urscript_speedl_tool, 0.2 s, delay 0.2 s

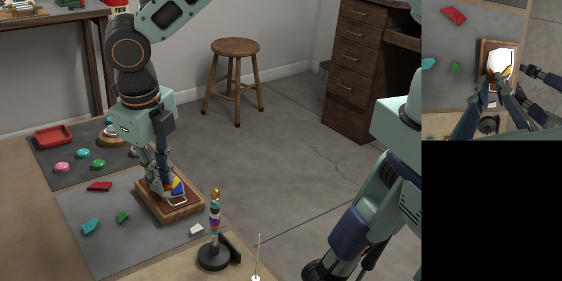R -90 478 642, 10 98 14, 58 -18 79, 15. Base. Camera 548, 0 52 85, 100 -1 0

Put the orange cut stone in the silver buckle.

speedl(in_tool([0.001, -0.002, 0.011, 0.00, 0.00, 0.00]), a=5)
rq_move(233)
set_base([0.000, 0.000, 0.00])
